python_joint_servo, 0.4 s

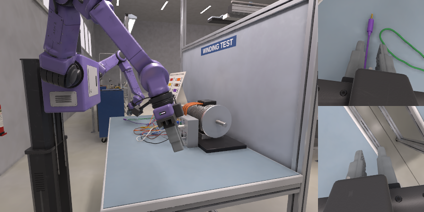R joints 161 29 -23 115 -29 -22 18, 468 -472 166, 33 -10 -94, -30 -96 0, 22. L joints 141 44 -17 115 67 75 -37, 281 564 73, -40 60 -70, 83 55 0, 22. Torso joints 768. Base. Camera 357 -954 351, 12 98 -14, 99 -12 -1
right.servo_j([2.807, 0.508, -0.405, 1.999, -0.514, -0.376, 0.323])
right.gripper.move(0.022)
left.servo_j([2.455, 0.763, -0.292, 2.004, 1.170, 1.317, -0.650])
left.gripper.move(0.022)
torso.move(0.768)
base.move(0.000, 0.000, 0.000)

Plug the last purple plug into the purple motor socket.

right.servo_j([2.806, 0.507, -0.406, 2.000, -0.514, -0.376, 0.323])
left.servo_j([2.424, 0.811, -0.319, 1.948, 1.170, 1.293, -0.647])
